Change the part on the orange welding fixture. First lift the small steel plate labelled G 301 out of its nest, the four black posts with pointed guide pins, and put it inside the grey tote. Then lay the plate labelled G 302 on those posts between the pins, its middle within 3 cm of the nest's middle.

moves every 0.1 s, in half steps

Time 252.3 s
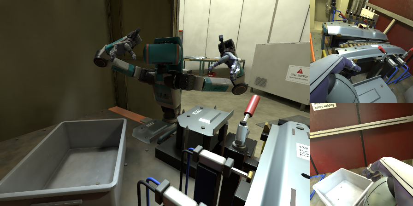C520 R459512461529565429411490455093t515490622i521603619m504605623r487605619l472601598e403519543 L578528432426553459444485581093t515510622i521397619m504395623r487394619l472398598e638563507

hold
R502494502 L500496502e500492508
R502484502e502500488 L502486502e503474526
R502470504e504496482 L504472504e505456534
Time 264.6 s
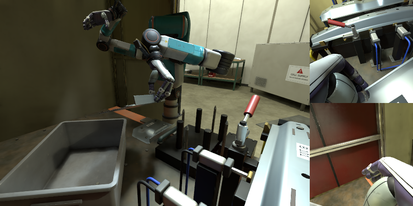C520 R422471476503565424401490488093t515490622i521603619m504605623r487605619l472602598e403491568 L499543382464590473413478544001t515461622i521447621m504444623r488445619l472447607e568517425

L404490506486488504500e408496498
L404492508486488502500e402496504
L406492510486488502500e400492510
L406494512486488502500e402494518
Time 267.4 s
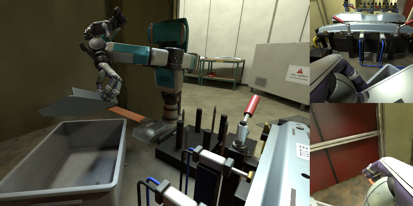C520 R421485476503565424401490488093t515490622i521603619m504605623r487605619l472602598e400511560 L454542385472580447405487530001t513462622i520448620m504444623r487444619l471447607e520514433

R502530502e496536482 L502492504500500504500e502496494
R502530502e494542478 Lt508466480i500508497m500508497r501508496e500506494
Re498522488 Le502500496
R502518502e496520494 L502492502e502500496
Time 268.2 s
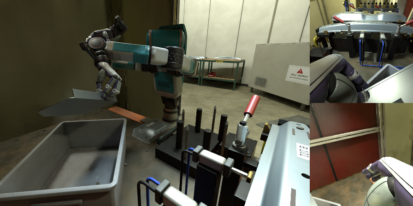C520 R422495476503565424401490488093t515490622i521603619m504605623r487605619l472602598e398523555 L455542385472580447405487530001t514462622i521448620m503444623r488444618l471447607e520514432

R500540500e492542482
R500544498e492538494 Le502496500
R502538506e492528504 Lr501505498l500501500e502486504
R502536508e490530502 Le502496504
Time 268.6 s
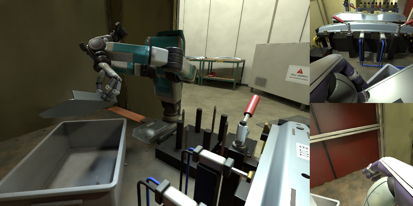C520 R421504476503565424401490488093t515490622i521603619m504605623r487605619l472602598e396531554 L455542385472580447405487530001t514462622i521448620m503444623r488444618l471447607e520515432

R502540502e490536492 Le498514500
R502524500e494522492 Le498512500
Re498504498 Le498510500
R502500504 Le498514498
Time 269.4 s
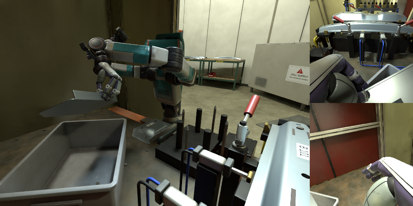C520 R421510476503565424401491488093t515490622i521603619m504605623r487605619l472602598e396536553 L455542385472581447405487530001t515462622i521448620m503444623r488444617l472447607e520515432

Li499507497r500504498l501500500e498512498
Le498512498
Le498512498
Lt508466479r501503499l501502499e498512498
Le498512498
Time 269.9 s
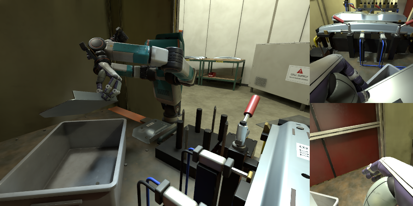C520 R421510476503565424401491488093t515490622i521603619m504605623r487605619l472602598e395536553 L454542385472581447405487530001t514462622i520448620m503444623r488444617l472447607e520515432

Le498512498
Ll500497501e498512498
Ll500495501e498512498
Le498512498
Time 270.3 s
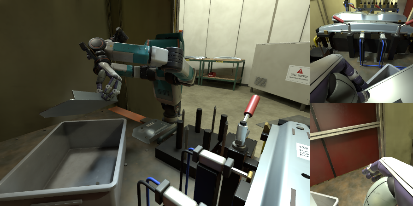C520 R421510476503565424401491488093t515490622i521603619m504605623r487605619l472602598e395536553 L454542385472581447405487530001t514461622i520448620m503443623r488443618l472444607e520515432

Lt509466479m501509496l500501500e498512498
hold
hold
L502502498502492506500
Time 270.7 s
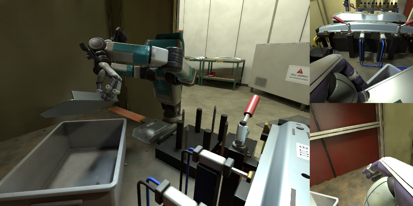C520 R421510476503565424401491488093t515490622i521603619m504605623r487605619l472602598e395536553 L454542385472580447405487530001t514461622i520448620m504443623r488443618l472444607e520515432

L500512492504484508500e486502506
L496526486504480512500e476504508
Re500500502 L496536486506476514500e472516505
L494550488508482512500l500502500e476530500
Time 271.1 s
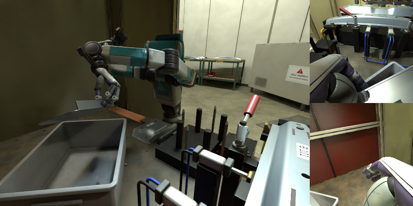C520 R421510475503565424401491488093t515490622i521603619m504605623r487605619l472602598e395536553 L454550382476582447403481515001t514461622i520448620m504443623r488443618l472445607e515518433

Re500498504 L496554494508488508500e482532494
L494566498508494506500e488538492
Re500494506 L494560498508496508500m501510496l500502500e492530492
L494562502508496508500e490534492
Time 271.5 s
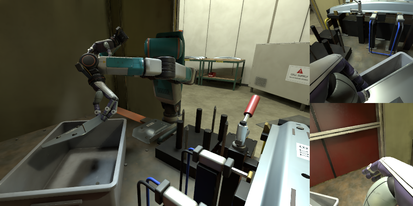C520 R422509476503565424401490488093t515490622i521603619m504605623r487605619l472602598e396535554 L452563381477584451403477507001t515461622i521447621m504443623r488444617l472446607e511525433

L490572496510496506500e488538492
L494560498508494508500e490530496
Re498500496 L498560502508494508500e492534494
L496564500508496508500e490534496
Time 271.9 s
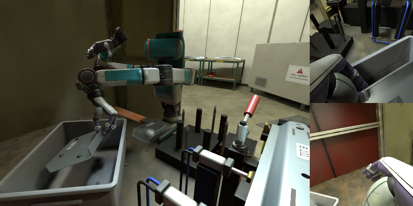C520 R422510476503565424401490488093t515490622i521603619m504605623r487605619l472602598e396536554 L451579381477587457403475501001t516461622i521446621m504443623r488444617l472448607e508534432

Re498502496 L492568498508496506500e488538498
L494558498506496508500
L496562498506496506500
L498550496504498506500
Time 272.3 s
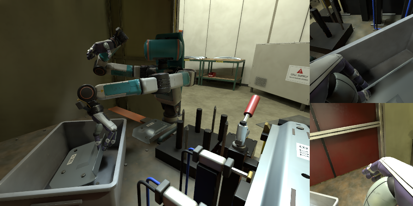C520 R421510475503565424401491488093t515490622i521603619m504605623r487605619l472602598e395536553 L449595380477590462404473496001t517461622i521446621m504443623r489444617l472448607e505543433

L500540498502500506500
L502538496t506467480i500511496m500511495r500501500
L502540496
L502532496
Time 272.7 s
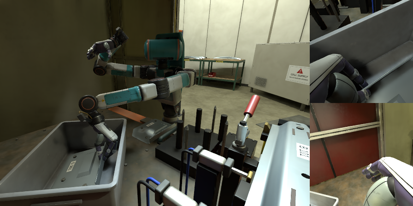C520 R421510476503565424401491488093t515490622i521603619m504605623r487605619l472602598e396536553 L449605379475590463404472495000t517459621i522445621m503443623r488444617l472448607e504549434

L502526498t505469481r500503499
L500520500
L500516500
L500506500500498500500t504470482i498514495m502511495
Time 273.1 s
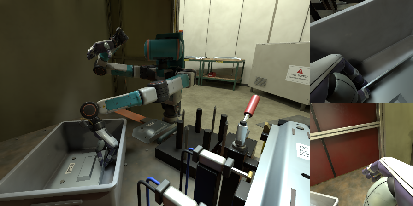C520 R421510476503565424401491488093t515490622i521603619m504605623r487605619l472602598e395536553 L449611379475589463404471495000t517458621i522444621m503443623r488445617l472448607e504552434

hold
L500496502500500500500
hold
L500498502500500498500t503477488i500511496m501509496r500502499
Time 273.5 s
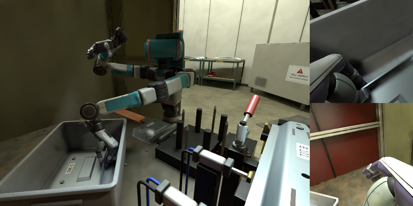C520 R421510476503565424401491488093t515490622i521603619m504605623r487605619l472602598e395536553 L449612379476590463404472495000t517458621i520444621m504443623r488445617l472448607e503553435

Lt501492497i500504499m500503499r500501500
Lt500501500i500499500m500499500r500499500
L502494500l500499500
Lt500500499i500499500m500499500r500498500l500498500
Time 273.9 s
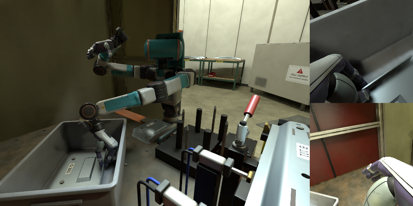C520 R421510476503565424401491488093t515490622i521603619m504605623r487605619l472602598e395536553 L449612379476590463404473495003t517460622i520442622m504442623r488444617l472448607e502553435

Lt500500499i500499500m500499500r500498500
Lt500502500i500497501m500497500r500496500l500496501
Lt500508500i500493501m500494500r500492501l500493501
Lt499512500i500491501m500491500r500489501l500489501
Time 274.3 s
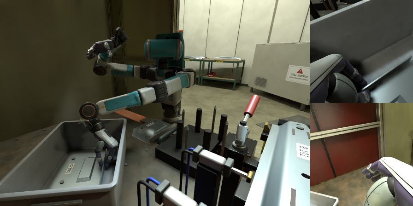C520 R421510476503565424401491488093t515490622i521603619m504605623r487605619l472602598e395536553 L449612379476590463404473495009t517463621i520439622m504439623r488440618l473443608e502553435

Lt499509501i500494501m500494500r499491502l500489500
hold
Li501500500l500496500
Lt499500500l500498500
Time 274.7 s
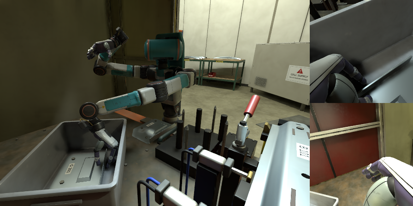C520 R421510476503565424401491488093t515490622i521603619m504605623r487605619l472602598e395536553 L449611379476590463404473495024t516472622i521434623m504433623r488433619l473432608e502553435

Lr500497501
hold
L502496500r500496501
L502490500
L498472500500502500500
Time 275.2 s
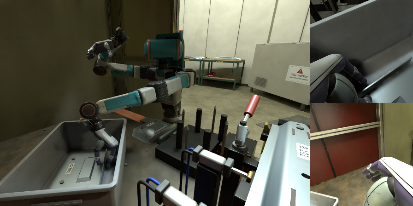C520 R421510476503565424401491488093t515490622i521603619m504605623r487605619l472602598e395536553 L449610379477590463404473495023t515472622i521434623m504433623r488429620l473431608e503552435

L494452500498506502500r500501500
L488444496492514504500r500503499
L484448492488522506500r500504499
L480462490484528506500
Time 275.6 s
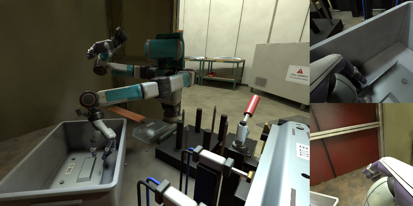C520 R421510476503565424401491488093t515490622i521603619m504605623r487605619l472602598e395536553 L446599377469587461405470509023t515472622i521434623m504433623r488432619l473431608e507546432

L480474490482528508500
L480482490480528508500e534482481
L480484488480528508500e530484483
L482484490482528508500e532490483
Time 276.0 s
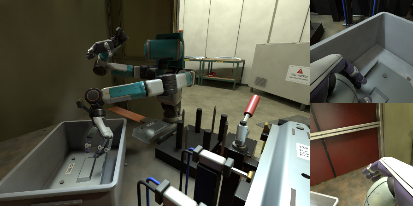C520 R421510476503565424401491488093t515490622i521603619m504605623r487605619l472602598e395536553 L441595375455578457412468534023t515472622i521434623m504433623r488433619l473431608e513543428

L482484490482528508500e532490485
L480484490480528510500
L482484490482526508500
L486488492486522506500
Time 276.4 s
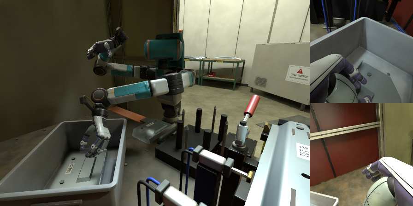C520 R421510476503565424401491488093t515490622i521603619m504605623r487605619l472602598e395536553 L437592372442569458423468555023t515472622i521434623m504433623r488433619l473431608e520541425

L490492494490516506500
L494496496494508504500
hold
L500498502
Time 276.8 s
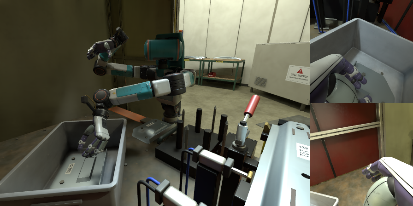C520 R421510476503565424401491488093t515490622i521603619m504605623r487605619l472602598e395536553 L435591371438566458426469560023t515472622i521434623m504433623r488433619l473431608e522541424

hold
hold
R502490502e502496498 L500490500e504508500
R502478504e504488498 L500476500e506516502
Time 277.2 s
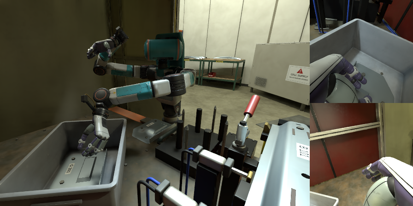C520 R421508476503565424401491488093t515490622i521603619m504605623r487605619l472602598e396536553 L435590372438566459427469560023t515472622i521434623m504433623r488433619l473431608e522542424

R504468504e506476500 L502464500498500500500e506514506
R504458504e508470498 L502456502e504508510
R502450502498500500500e510466494 L502450502e502500512
R502454500e510468496 L502454500e500494514
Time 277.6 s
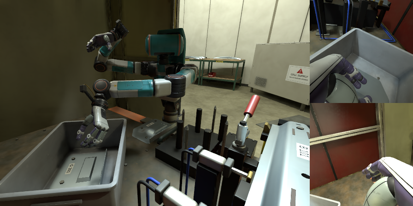C520 R422499477503564423401490488093t515490622i521603619m504605623r487605619l472602598e397529552 L436579372438566458426469560023t515472622i521434623m504433623r488433619l473431608e523543426

R500460500e508470500 L500460502e498488514
R500464500e508472500 L500464502e496484514
R500462502e508470500 L500462500e496484514
R502466502e508472500 L500466500e496482514
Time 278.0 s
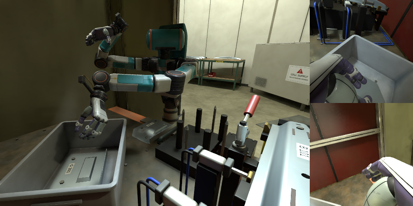C520 R422490477503564423401490488093t515490622i521603619m504605623r487605619l472602598e399522552 L436571372438566458426469560023t515472622i521434623m504433623r488433619l473431608e522540429

R502466500e508474500 L500468500e496482514
R500466500e508472500 L500466500e496480514
R500464500e508472500 L502464500e496480514
R500464500e508472500 L500464502e496478516
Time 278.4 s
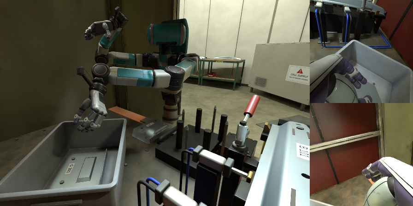C520 R422483476503564423401490487093t515490622i521603619m504605623r487605619l472602598e401516552 L436564372438566458426469560023t515472622i521434623m504433623r488433619l473431608e521536432

R500462500e508470500 L500462502e494476516
R500462500e508468498 L500460500e494476516
R502466500e508470498 L500464500e494478516
R500466500e508470498 L500468500e494478516
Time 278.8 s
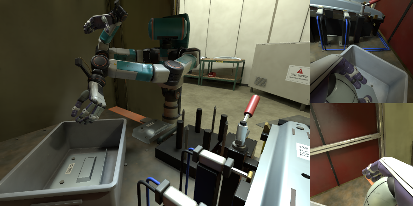C520 R422475476503564424401490487093t515490622i521603619m504605623r487605619l472602598e403510552 L435556372438566458427469560023t515472622i521434623m504433623r488433619l473431608e520530436

R500462502e508470498 L500464500e492478516
R500464502e506472498 L500466502e492480516
R500468500e506472498 L500468500e492480518
R500468498502500500500e506472500 L500470500500500500500e490480520
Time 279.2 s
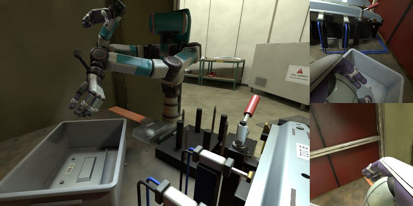C520 R422468476503564424401490487093t515490622i521603619m504605623r487605619l472602598e404504551 L435549371438566458427469560023t515472622i521434623m504433623r488433619l473431608e518525439

R500472498e506472504 L500472502e488482522
R500484500e504484504 L502482500e488492520
R500494500 L500496500e490506514
Le494510506
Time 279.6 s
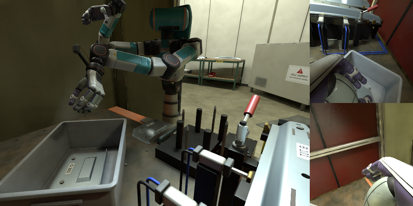C520 R422465476504565424401491487093t515490622i521603619m504605623r487605619l472602598e405500552 L435547372438566458427469560023t515472622i521434623m504433623r488433619l473431608e516524443

L500498500500500500500
hold
hold
L514502516504502498500
